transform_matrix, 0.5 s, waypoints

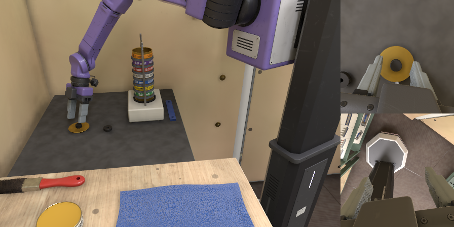R 290 -80 1126, 0 0 -100, 34 -94 0, 94. L 410 618 831, -16 30 -94, 88 48 0, 50. Base. Camera -528 729 1339, 76 -42 -49, -48 -88 -1
right matrix: 0.941 0.339 -0.001 0.290 0.339 -0.941 0.002 -0.080 -0.001 -0.002 -1.000 1.126; gripper: 0.094
left matrix: -0.448 0.879 -0.164 0.410 0.828 0.477 0.296 0.618 0.339 -0.003 -0.941 0.831; gripper: 0.050
base: 0.000 0.000 0.000

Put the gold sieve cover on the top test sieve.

left matrix: -0.448 0.879 -0.164 0.411 0.824 0.477 0.307 0.618 0.348 0.003 -0.938 0.806
base: 0.000 0.000 -0.001
